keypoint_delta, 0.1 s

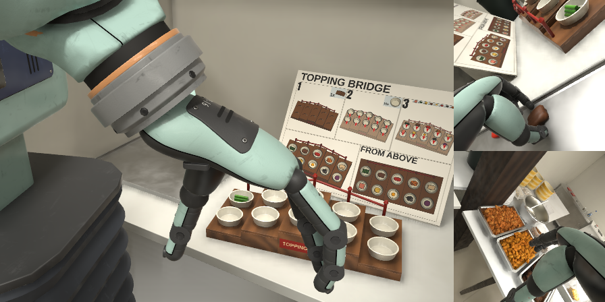R 13 183 223, 0 100 0, 98 0 -19, 81, tips 13 -10 103, 18 89 104, 3 89 105. L -19 536 1028, 0 100 0, -97 0 23, 18, tips 13 -17 104, 13 -60 105, 5 -36 62. Base. Camera 557, 0 43 90, 100 0 0

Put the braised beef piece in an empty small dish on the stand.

R500500500 L500502500496500501504500499t500501500i500499500m500500500 B500500500
